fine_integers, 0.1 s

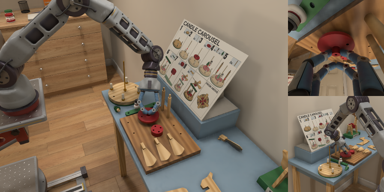R 812 -306 79, -31 -53 -79, 87 -49 -1, 16, tips 18 -16 147, 18 17 147, -18 6 143, -18 -6 143. Base. Camera 508 -951 727, 32 72 -62, 91 -41 0
81206,-30605,7884,23327,13666,-8157,1639,1843,-1574,14672,1842,1666,14670,-1842,627,14294,-1842,-620,14291,0,0,0

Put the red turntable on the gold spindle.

81142,-29698,9184,23627,13294,-8257,106,1844,-674,14272,1842,266,14170,-1842,325,14194,-1842,-420,14191,0,0,0
